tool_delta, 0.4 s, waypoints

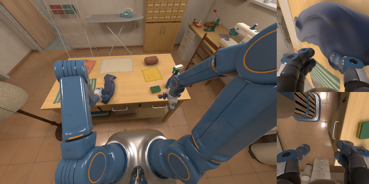R 204 562 293, 0 100 0, -8 0 100, 56, tips 0 -40 116, 15 39 118, -15 39 118. L -341 709 455, -5 69 72, 6 72 -69, 32, tips 0 27 115, 15 -27 117, -15 -27 117. Camera 1613, 0 83 56, 100 0 0

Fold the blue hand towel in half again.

R501500499500500500499t500501500i500500500m500500500 L515528472499499500504t500503501i500500500m500500500
